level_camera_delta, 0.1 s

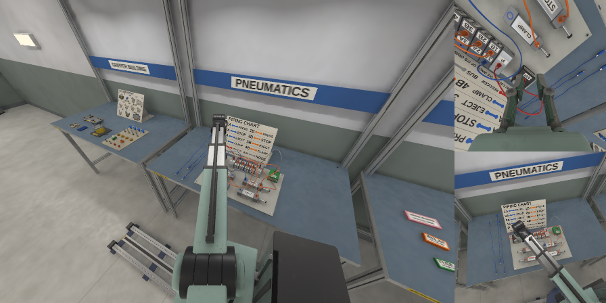R -47 654 789, 0 100 3, -94 1 -33, 25. Base. Camera 852, 0 65 76, 100 0 0

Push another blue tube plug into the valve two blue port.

R474503538486466493500
